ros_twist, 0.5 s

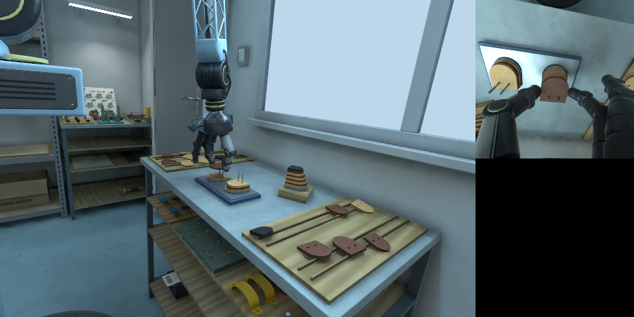R 558 56 79, 14 4 -99, -12 99 2, 50, tips 0 -38 176, 30 95 176, 0 35 177, -30 95 176. Base. Camera 134 -631 307, 57 78 -25, 81 -58 7

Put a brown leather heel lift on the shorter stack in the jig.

twist: {linear: {x: 0.000, y: 0.000, z: -0.023}, angular: {x: 0.00, y: 0.00, z: 0.00}}
gripper: {position: 0.035}
thumb: {thumb_x: 0.000, thumb_y: 0.000, thumb_z: 0.000}
index: {index_x: 0.000, index_y: 0.000, index_z: 0.000}
middle: {middle_x: 0.000, middle_y: 0.000, middle_z: 0.000}
ring: {ring_x: 0.000, ring_y: 0.000, ring_z: 0.000}
cmd_vel: {linear: {x: 0.000, y: 0.000}, angular: {z: 0.000}}
